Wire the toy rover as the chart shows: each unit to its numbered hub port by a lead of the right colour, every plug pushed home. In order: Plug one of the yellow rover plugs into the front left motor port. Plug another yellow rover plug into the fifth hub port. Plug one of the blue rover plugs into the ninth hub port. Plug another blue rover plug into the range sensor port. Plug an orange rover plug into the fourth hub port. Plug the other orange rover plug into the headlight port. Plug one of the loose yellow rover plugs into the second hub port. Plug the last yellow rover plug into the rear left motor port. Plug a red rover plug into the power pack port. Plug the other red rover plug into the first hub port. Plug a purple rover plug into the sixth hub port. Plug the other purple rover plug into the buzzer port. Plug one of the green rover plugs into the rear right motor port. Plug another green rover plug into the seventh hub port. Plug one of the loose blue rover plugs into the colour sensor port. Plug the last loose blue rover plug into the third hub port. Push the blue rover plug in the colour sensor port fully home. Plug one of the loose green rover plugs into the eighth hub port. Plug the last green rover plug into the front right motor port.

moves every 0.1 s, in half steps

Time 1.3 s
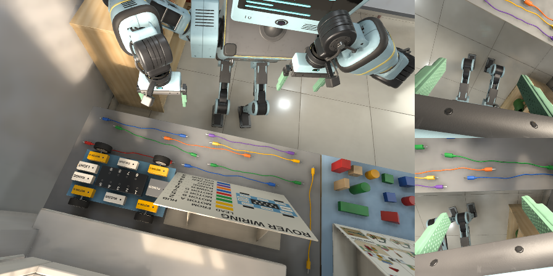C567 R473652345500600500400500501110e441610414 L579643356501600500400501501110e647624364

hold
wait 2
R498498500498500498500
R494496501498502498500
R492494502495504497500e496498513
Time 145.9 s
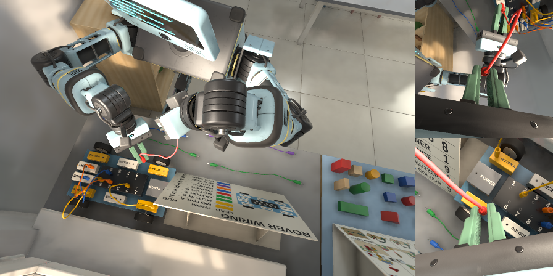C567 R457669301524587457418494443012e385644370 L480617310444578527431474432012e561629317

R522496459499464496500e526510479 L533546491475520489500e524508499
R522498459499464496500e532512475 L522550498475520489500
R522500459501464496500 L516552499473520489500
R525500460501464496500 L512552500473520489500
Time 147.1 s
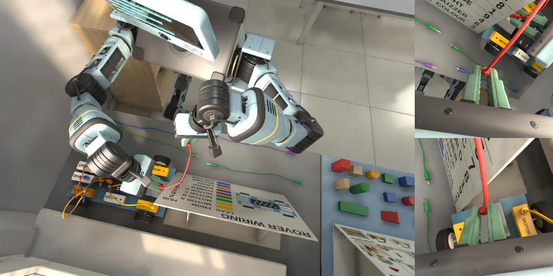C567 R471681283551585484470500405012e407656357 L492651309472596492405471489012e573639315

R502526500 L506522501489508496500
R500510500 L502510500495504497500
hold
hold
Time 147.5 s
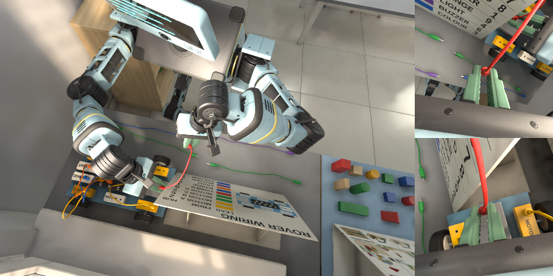C567 R471685283551585485471500404012e406658356 L493654309474596489404473494012e574640315

hold
R498506500
R498512500
R498516498e496502501
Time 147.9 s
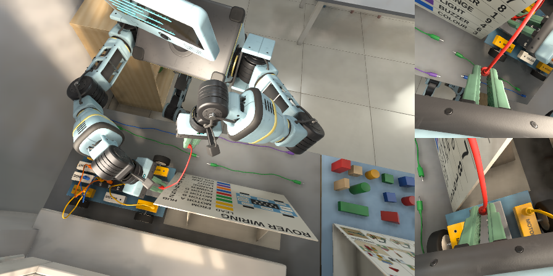C567 R471687283551585485471500404012e406659357 L493653309474596489404473494012e574640315

R500516498
R500518500
R500524500
R500532500
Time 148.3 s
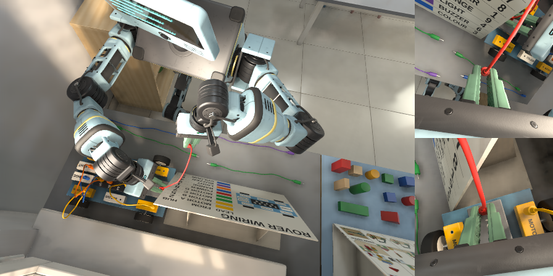C567 R471690283551585484471500404012e405660357 L493653309474596489404473494012e574640315

R500530500
R500528500
hold
hold
R502514500
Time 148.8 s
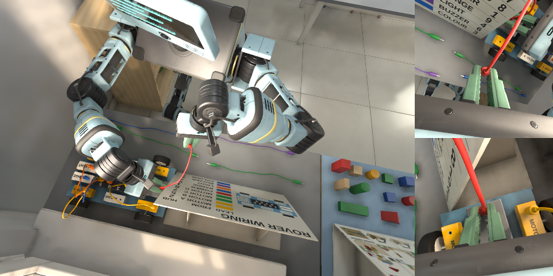C567 R471691283552584484471500404012e404662357 L493653310474596489404473494012e574640315

R502506498503500504515
R502504498503500504507
hold
hold
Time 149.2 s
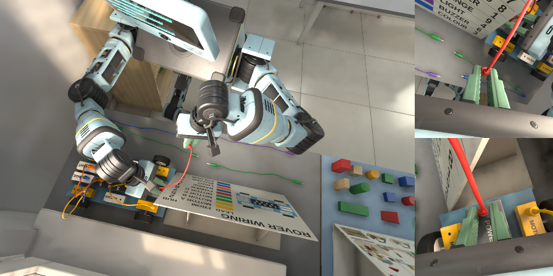C567 R471692283550585485471500404019e406661357 L493653309474596489404473494012e574640315

R498498502
R494490503
R490478502
R480456504
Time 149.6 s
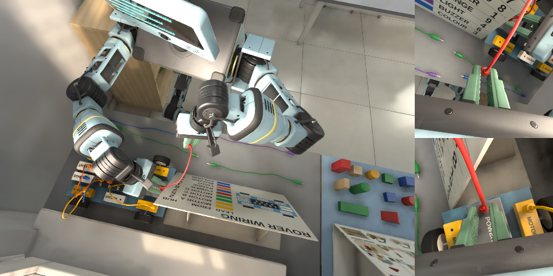C567 R469688283550585485471500404019e405660357 L493653309474596489404473494012e574640315

R471438508
R464428513500504500500e476460513
R461428518500508500500e469458516 L498500500
R458446527500516500500e454472523 L489496496496502499500
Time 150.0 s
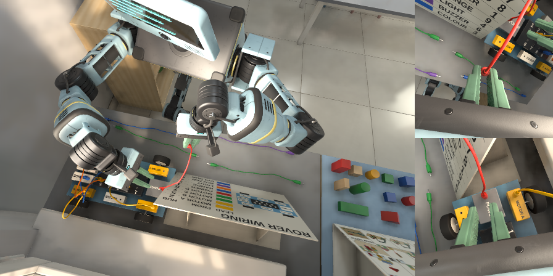C567 R461673286549585482466500406019e400652359 L492653309474596489404473495012e574640315

R456468533500526500540e436488535 L476490491491506498500
R450482538500532500540 L453480481484512493500
R449488541502534500537 L431478473478516490500
R451490542502534498500 L416482468474518491500
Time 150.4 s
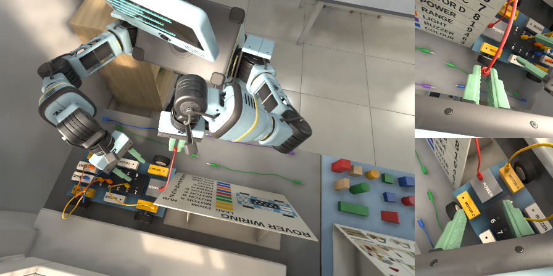C567 R450669295544585471444500417064e385650368 L481649304478595479403479507012e563636314

R451492542500536500500 L410492467472520491500
R451492542500536500500 L408496467471522489500e416474508
R451492542502534500500 L410498465471522489500e421474513
R449490543502534500500 L414504466472520491500
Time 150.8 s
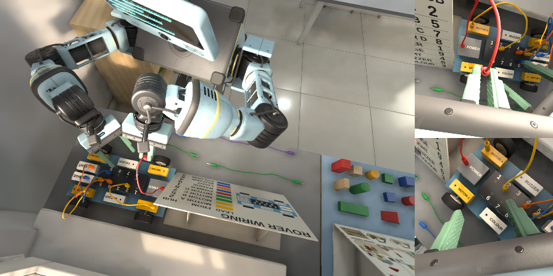C567 R439667304534585460424501435065e373649378 L461648297481591463404491526012e544630316

R449490543502536502500 L424514466472520491500
R449490543500536502500e465480550 L445534468478516492500
R450492545500536500500 L466558472485510495500
R450492545502536500500 L479574476492506500500
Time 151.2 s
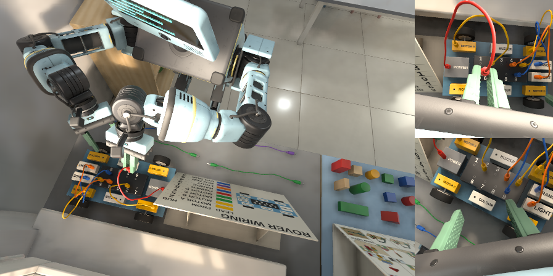C567 R428665314522585452409500459065e365646389 L450658290481586452407500537012e534632316

R450492545502536500500 L487580476
R450490545500534500500 L491582475e506538487
R450490545502534502500 L492582479
R450490545502536502500 L493576485
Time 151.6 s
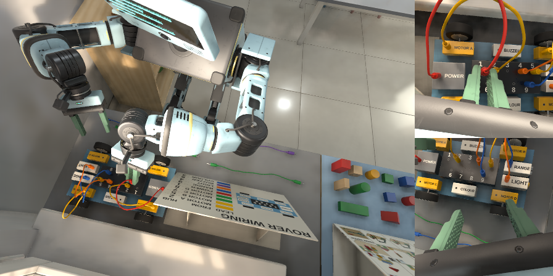C567 R416663324508586449401500485065e359644399 L448676285481586452407500537012e535642313

R455494539500534500500 L496568489
R465494531500524500500 L499546494
R478496521502514500500 L500526500
R488498511502508502500
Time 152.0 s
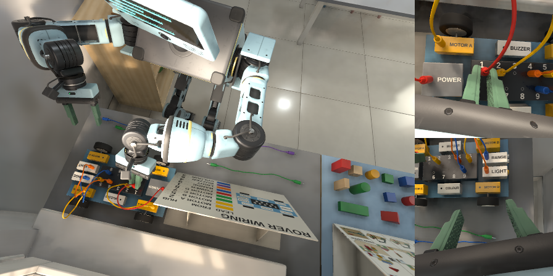C567 R409661330499586448400500502065e357644406 L447685284481585452407500537012e535648312

L500502500
R500502500500500500500
hold
L500502500
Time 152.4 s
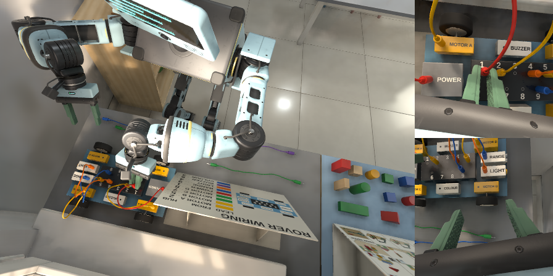C567 R409662330499586448400500503065e356644406 L447685284481586452407500537012e535648312

L500508500
L500514498
L498516498
L498516500
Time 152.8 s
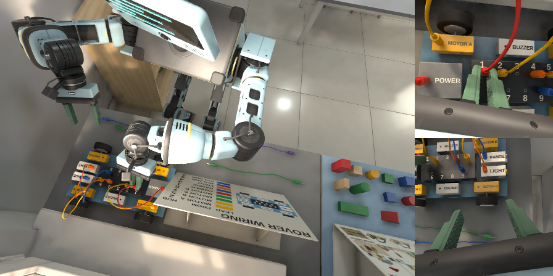C567 R409662330499586448400500503065e356644406 L447687284481586452407500537012e535649312

L500518500
L500524500
L500530498e498510498
R500500498 L500530500e498508498
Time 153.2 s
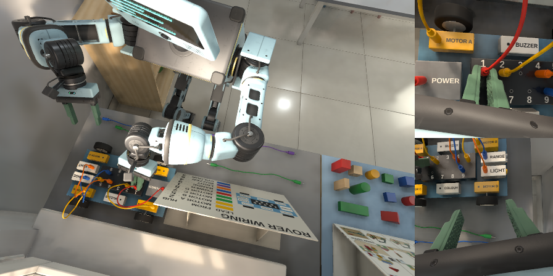C567 R409662330499586448400500503065e356644406 L447691284481585451407500537012e535651312

L500526500e498508498
Re500496502
hold
hold
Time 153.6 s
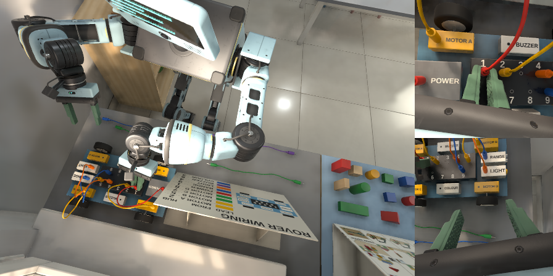C567 R409661330499586448400500503065e357643406 L447691284480584450407500537012e535651312

L500514500
L500506500506500497515
L500504500504500497507
hold
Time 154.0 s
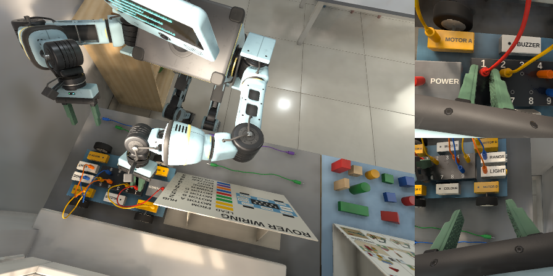C567 R409662330499586448400500503065e357643406 L447692284481585452407500537019e535651312

hold
L500498500
R504502499 L501488504
R506502501 L504474511
